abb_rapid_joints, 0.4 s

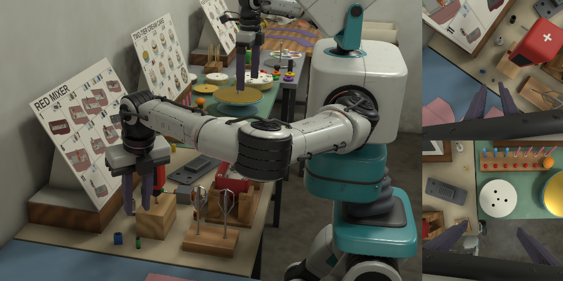R joints 134 71 -110 118 -67 103 -123, 352 -326 1048, 0 0 -100, -17 -99 0, 128. L joints 109 64 -107 98 101 -78 -15, 492 328 942, 12 -15 -98, -74 -68 1, 31. Torso joints 331. Base. Camera 114 1247 1549, 20 -89 -41, -97 -23 1
T_ROB_R: MoveAbsJ [133.9,70.6,-110.2,118.0,-67.5,102.6,-122.9], vmax, fine, tool0;
T_ROB_R: g_MoveTo 128.0;
T_ROB_L: MoveAbsJ [108.8,64.0,-107.1,98.0,101.4,-78.1,-14.9], vmax, fine, tool0;
T_ROB_L: g_MoveTo 30.6;
Set_torso [331.5];
Set_base [0.0,0.0,0.0];

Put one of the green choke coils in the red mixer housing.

T_ROB_L: MoveAbsJ [100.9,64.7,-108.9,98.7,97.3,-68.9,-20.3], vmax, fine, tool0;
T_ROB_L: g_MoveTo 27.6;
